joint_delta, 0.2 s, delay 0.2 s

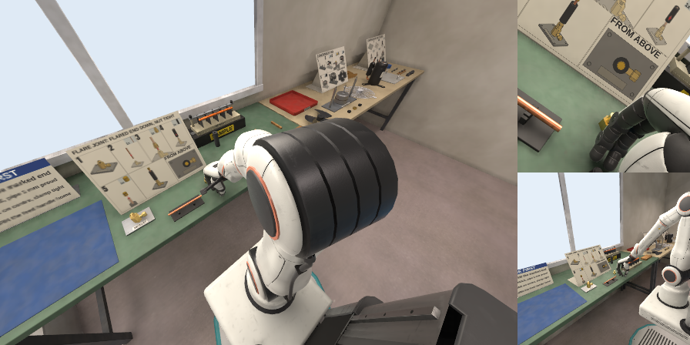R joints 17 -9 146 59 14 -78, 481 -65 22, 3 0 -100, 100 -1 3, 29, tips 22 41 177, 34 91 178, 9 91 178, -14 57 93, -30 56 85. Torso joints 384. Base. Head -41 48. Camera -1 105 669, 50 -44 -74, -66 -76 0

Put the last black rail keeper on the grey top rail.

R499499505531495472477t500508499i500493500m500491500r500500500l500500500 E501500
